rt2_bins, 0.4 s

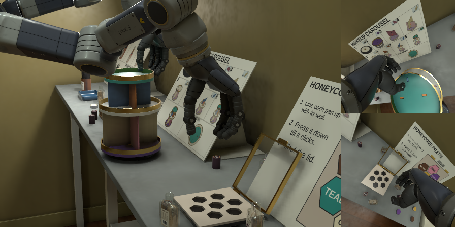R 550 -504 200, -17 -3 -98, 97 15 -17, 40, tips 15 19 124, 21 74 125, 4 74 126, -13 75 122, -28 77 110. L 529 -30 238, -26 -13 -96, -89 -36 29, 40, tips 15 -20 124, 21 -75 125, 4 -75 125, -12 -75 122, -28 -77 109. Base. Camera 317 -1242 431, 21 94 -25, 98 -22 0

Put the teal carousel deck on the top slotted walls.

0 128 128 128 128 128 128 151 128 128 128 128 128 128 128 128 128 128 128 128 128 128 128 119 149 150 128 128 128 148 128 128 128 128 128 128 128 128 128 128 128 128 128 128 128 128 128 128
